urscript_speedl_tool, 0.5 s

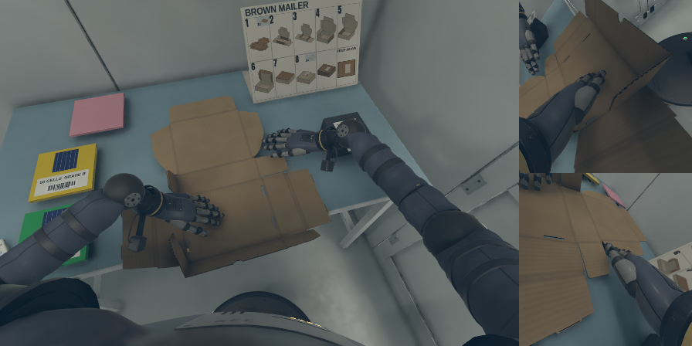R 103 670 462, -12 99 6, -89 -14 43, 28, tips 56 104 74, 27 141 100, 4 153 102, -18 145 97, -40 122 85. L -211 662 236, -24 97 -4, -94 -25 -24, 31, tips 56 -104 74, 27 -143 97, 4 -157 97, -18 -145 98, -39 -123 85. Base. Head 7 58. Camera 1475, 0 85 53, 100 0 0

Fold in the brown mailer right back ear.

speedl(in_tool([-0.003, 0.003, 0.001, 0.00, 0.00, 0.00]), a=5) # right
rq_move(180) # right
set_thumb([0.000, 0.000, 0.000]) # right
set_index([0.000, 0.000, 0.000]) # right
set_middle([0.000, 0.000, 0.000]) # right
set_ring([0.000, 0.000, 0.000]) # right
set_little([0.000, 0.000, 0.000]) # right
speedl(in_tool([0.000, 0.000, 0.000, 0.00, 0.00, 0.00]), a=5) # left
rq_move(212) # left
set_thumb([0.000, 0.000, 0.000]) # left
set_index([0.000, 0.000, 0.000]) # left
set_middle([0.000, 0.001, -0.002]) # left
set_ring([0.000, 0.000, 0.000]) # left
set_little([0.000, 0.000, 0.000]) # left
set_base([0.000, 0.000, 0.000])
set_head([0.00, 0.00])
